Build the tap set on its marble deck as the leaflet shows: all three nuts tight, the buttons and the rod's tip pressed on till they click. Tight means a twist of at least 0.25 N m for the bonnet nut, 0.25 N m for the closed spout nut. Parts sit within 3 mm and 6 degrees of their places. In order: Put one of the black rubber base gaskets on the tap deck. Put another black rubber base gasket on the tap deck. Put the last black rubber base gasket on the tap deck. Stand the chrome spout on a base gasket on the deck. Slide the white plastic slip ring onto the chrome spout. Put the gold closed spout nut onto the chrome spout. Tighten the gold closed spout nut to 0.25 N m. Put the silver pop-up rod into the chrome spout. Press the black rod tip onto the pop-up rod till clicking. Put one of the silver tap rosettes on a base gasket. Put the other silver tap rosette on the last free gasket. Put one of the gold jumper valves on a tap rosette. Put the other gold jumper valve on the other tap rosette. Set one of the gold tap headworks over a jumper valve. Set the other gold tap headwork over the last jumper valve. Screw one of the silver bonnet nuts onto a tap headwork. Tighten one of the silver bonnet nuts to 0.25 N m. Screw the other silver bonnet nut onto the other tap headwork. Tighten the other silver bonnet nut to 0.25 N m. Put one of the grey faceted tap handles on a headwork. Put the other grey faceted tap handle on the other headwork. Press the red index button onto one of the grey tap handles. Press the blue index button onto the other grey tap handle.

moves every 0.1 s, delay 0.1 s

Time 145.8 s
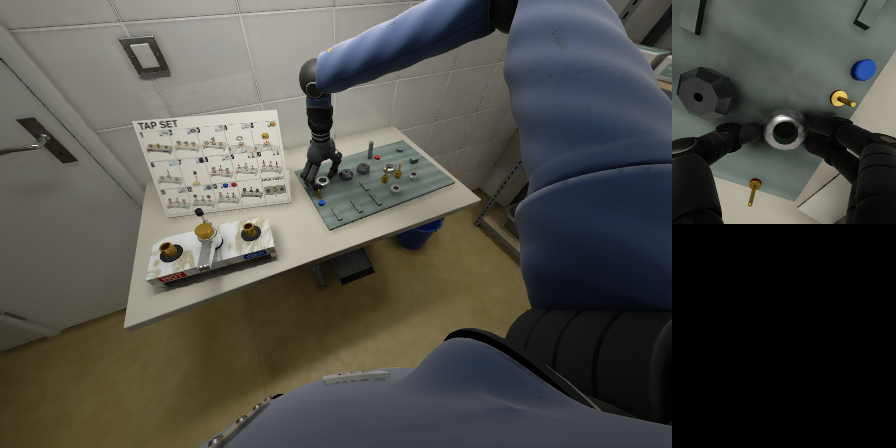C550 R489641425499600501431500427053t500462663i515537665m485537664e578508384

Rt500499500i500496498m500497498
Rt500498503i500500501m500501500
Rt500500503i500499500m500499500
Rt500502502
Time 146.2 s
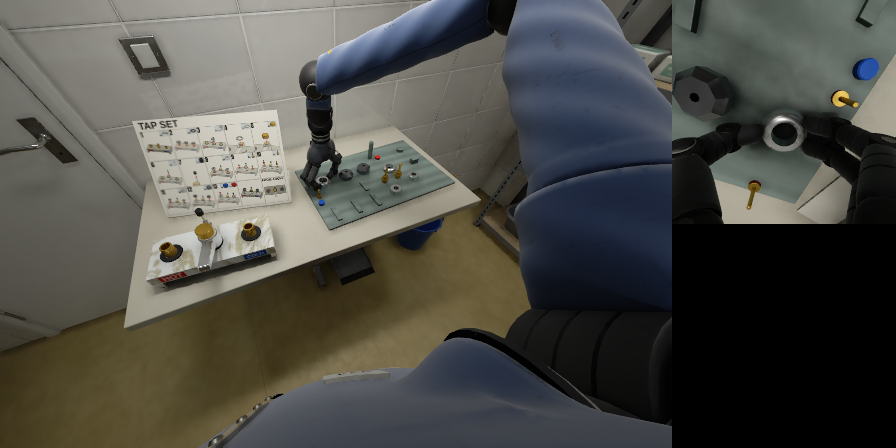C550 R489642425499600501431500427048t500463661i515533661m485533660e578508384

R500498499t500504498i500498499m500497499
R499497498t500504497i500497499
R499494498t500504496m500496499
R499488498t500504497
R498478495i500497499m500495499
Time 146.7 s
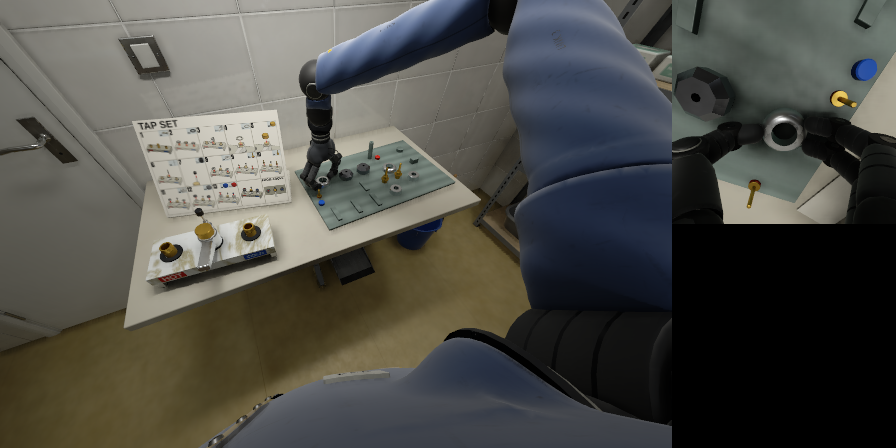C550 R489641424499600501431500427046t500464660i515533661m485533660e578508383

R494470487t500505498i500496499m500495498e499484495
R487468471e497481494
R480472456e494483495
R473475449e488485496
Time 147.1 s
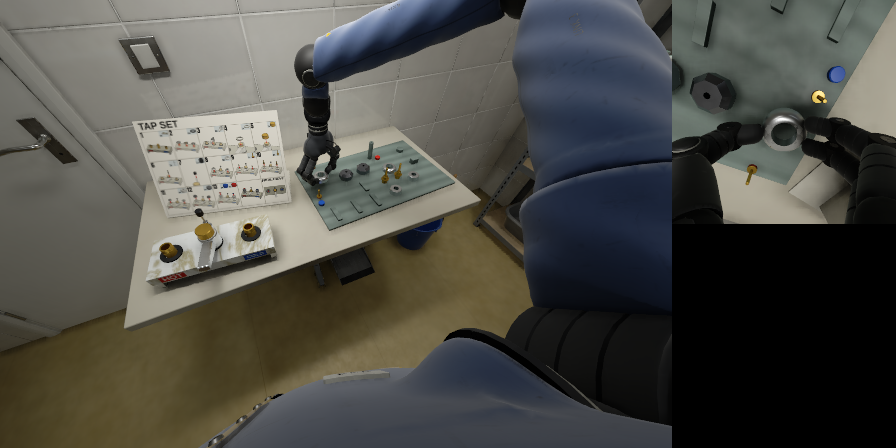C550 R486631419499600501431500428046t500464660i515533661m485533660e579502381

R468477449499501499500
R463477450
R460477452
R457477455e467488498
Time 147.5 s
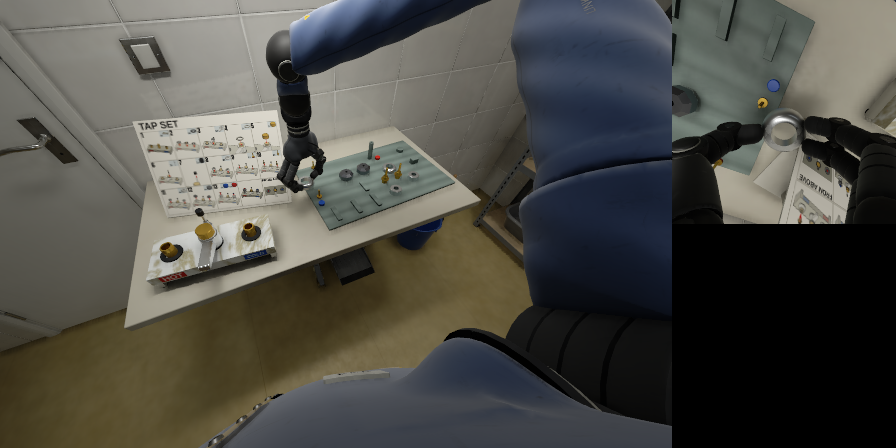C550 R474622399500600501430501428046t500464660i515533661m485533660e572495380

R455477458e463487497
R452477460499501501500e460487496
R451477462e458489495
R450477463e456490494
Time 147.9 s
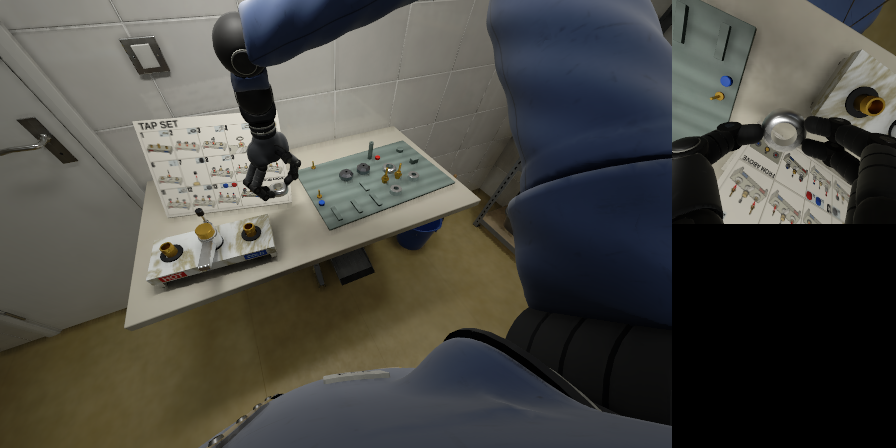C550 R456612381500600501430501429046t500464660i515533661m485533660e557488378

R449478465499501500500e454491492
R448479467e452493491
R447482467e451495490
R446487466e449498489
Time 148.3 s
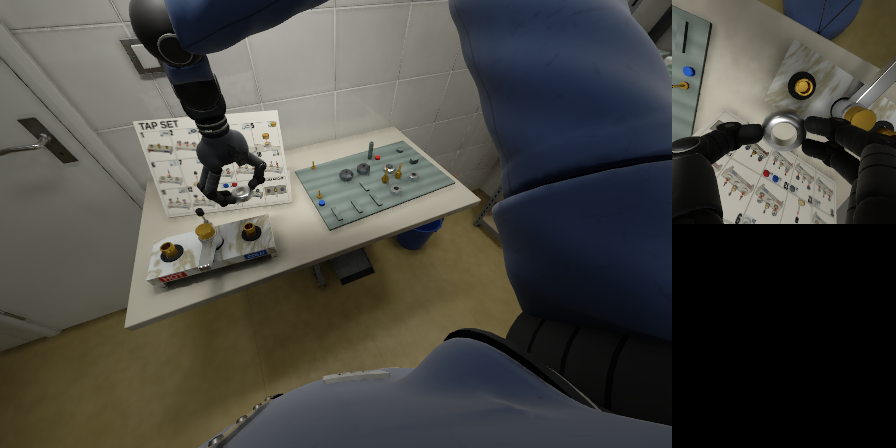C550 R435604367500600501429501430046t500464660i515533661m485533660e537483374

R446493465e448501488
R445497464e447504486
R446501464500501501500e446507485
R449508464e448511485
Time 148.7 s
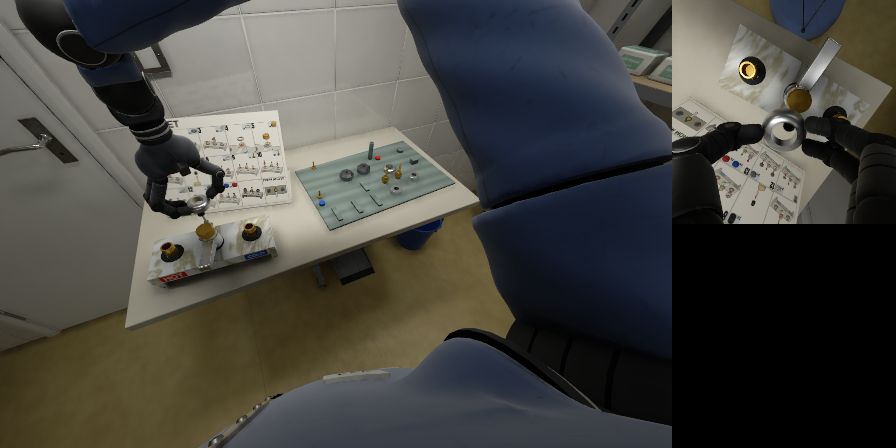C550 R413600353500600501429501430046t500464660i515532661m485533660e515482368

R456516467e453516488
R469528475e464523495
R481535483e475526501
R490531490e484523503
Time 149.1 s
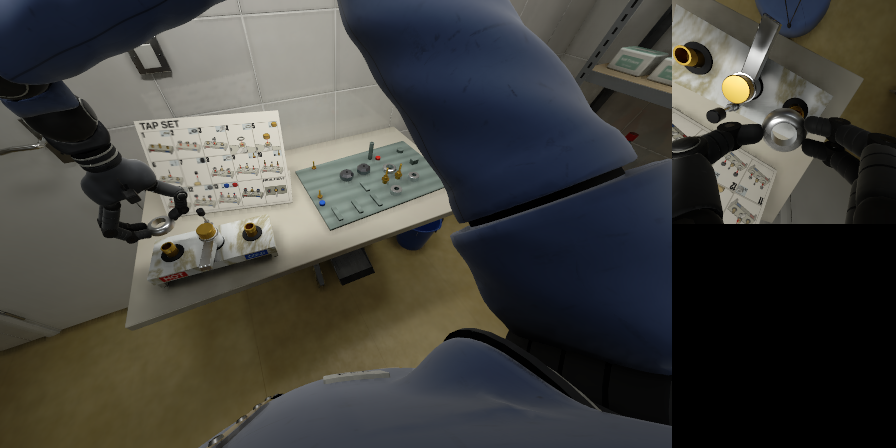C549 R395607341501600501428501430046t500464660i515532661m485533660e495488363

R496521494e491516503
R499509497
hold
hold
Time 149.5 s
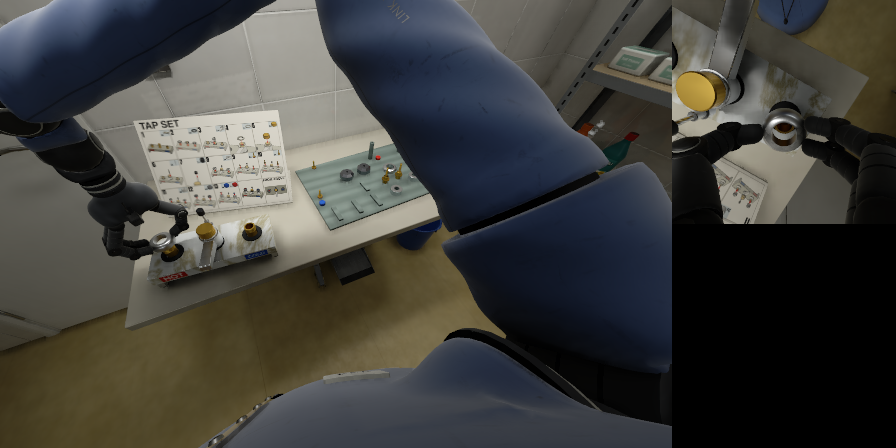C550 R392617338500600501428501430046t500464660i515532661m485533660e490494363

hold
hold
Ri500497499m500494497
hold
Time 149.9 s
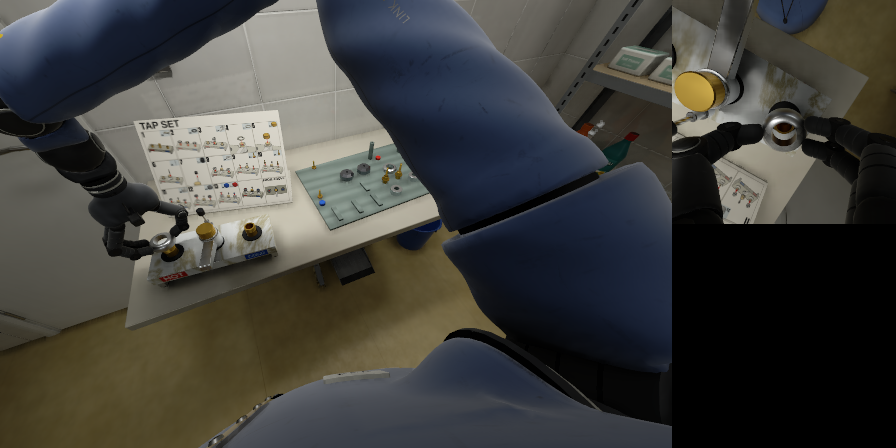C550 R392617338500600501428500430046t500464660i515532661m485533660e491494363

hold
hold
R500501499500500499500
R500504499
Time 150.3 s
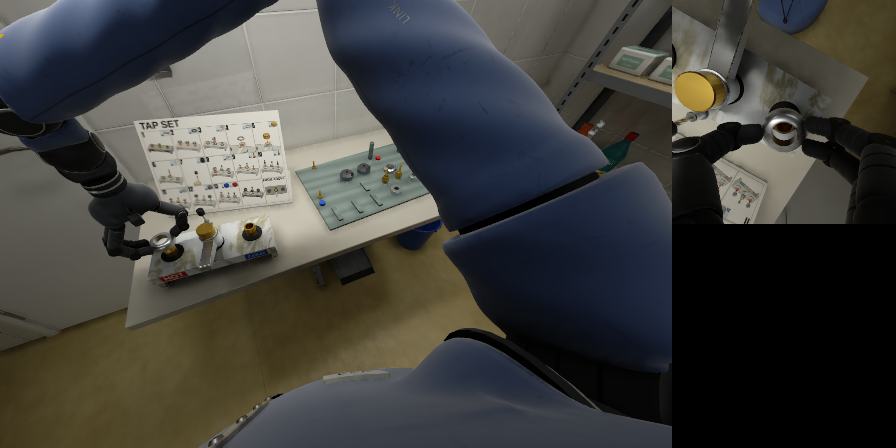C550 R392617338500600501428500430046t500464660i515532661m485533660e491494363

R500505499500500498500
R500505499
R500505499
R500505500501500500500
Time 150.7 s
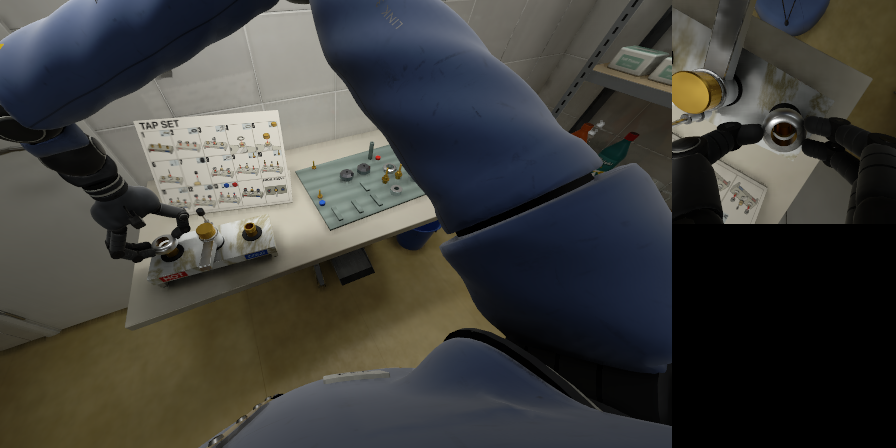C550 R392620338502600500428502430046t500464660i515532661m485533660e489496363

R500504500
R500504499
R501505499
R501505499
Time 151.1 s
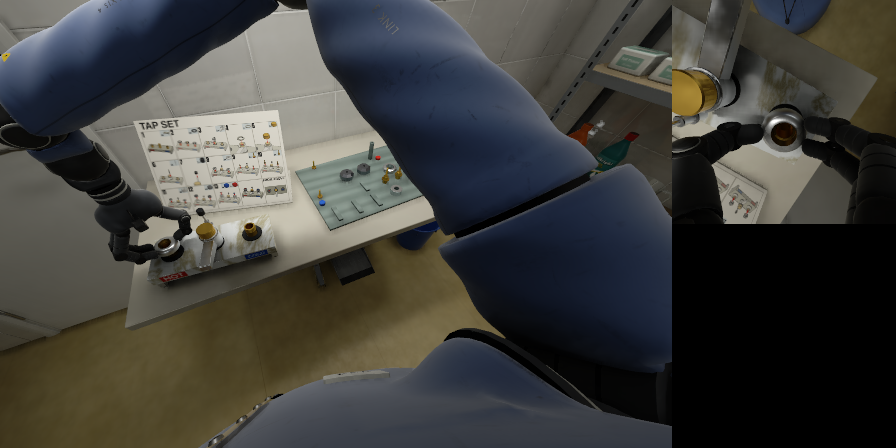C550 R392622338502600501428502430046t500464660i515532661m485533660e488497363

R500505499
R500505499
R500505499
R500504499
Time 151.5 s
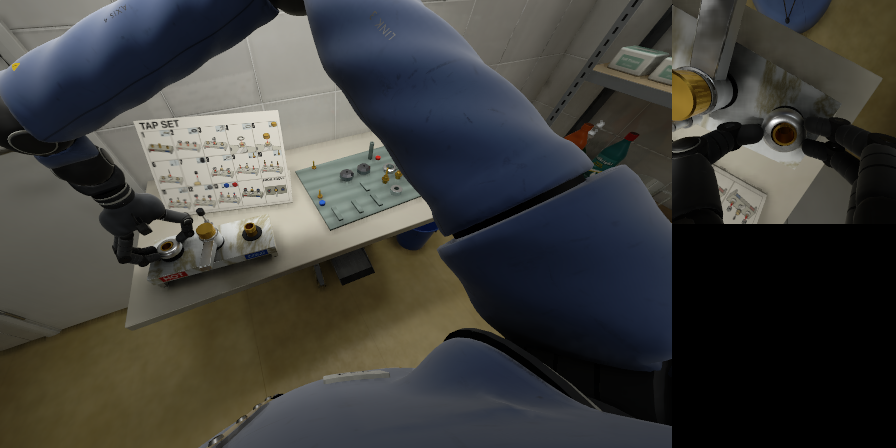C550 R392625338502600501428502430046t500464660i515532661m485533660e488499364

R500504499
R500504499
R500504499
hold
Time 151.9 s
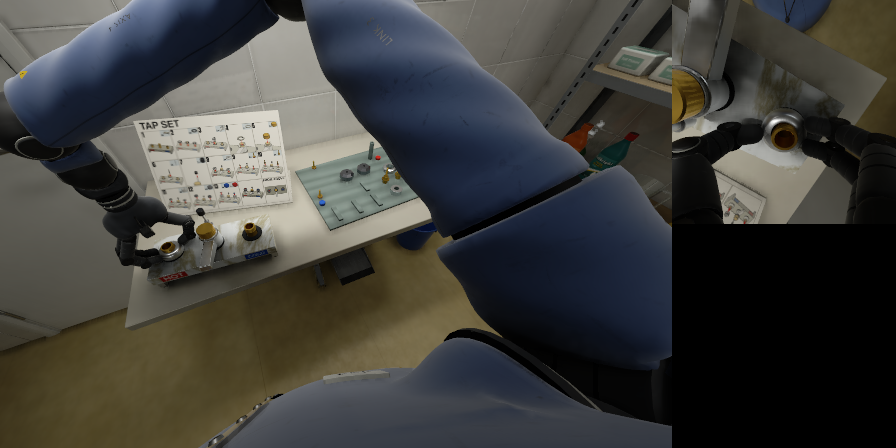C550 R392627338502600501428502430046t500464660i515532661m485533660e487500364

hold
R500499498t500504498
Rt500502499i500499499m500497499
Rt500500501i500501500m500501500
